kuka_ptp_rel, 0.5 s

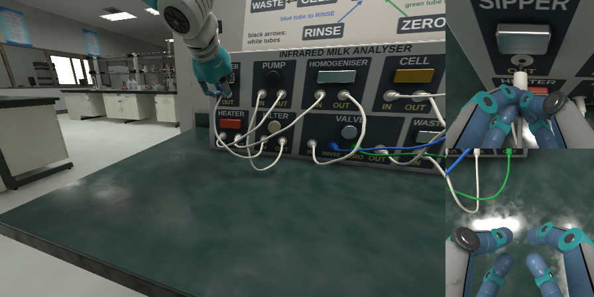R joints 78 102 -58 131 -97 69 9, 449 -368 225, 57 0 -82, -57 -71 -40, 22, tips 0 -18 123, 18 0 123, 0 18 123, -18 0 123. L joints 122 51 -122 103 -129 47 60, 634 194 185, 80 2 -60, 45 -69 57, 0, tips 0 3 122, 6 0 124, 0 -9 122, -9 0 122. Torso joints 345. Base. Head 19 19. Camera 166 30 197, 89 31 -33, 32 -95 0

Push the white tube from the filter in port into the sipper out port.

R: PTP_REL {A1 0.00, A2 -0.08, A3 -0.01, A4 -0.06, A5 -0.03, A6 0.03, A7 0.00}
R: GRIP(22.6)
L: PTP_REL {A1 -0.18, A2 -0.30, A3 -0.03, A4 -1.75, A5 1.85, A6 -1.23, A7 -1.99}
